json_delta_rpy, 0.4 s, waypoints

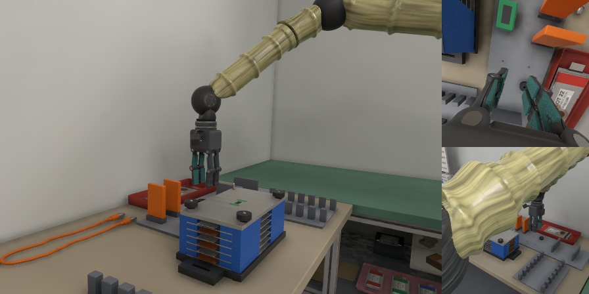R 871 -212 922, -1 0 -100, 93 -36 -1, 40. Base. Camera 596 612 1130, 27 -96 -13, -96 -27 3

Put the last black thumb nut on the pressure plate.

{"arm": {"position": {"x": 23.3, "y": -41.5, "z": -42.7}, "rotation": {"roll": -0.1, "pitch": -0.5, "yaw": 4.0}}}
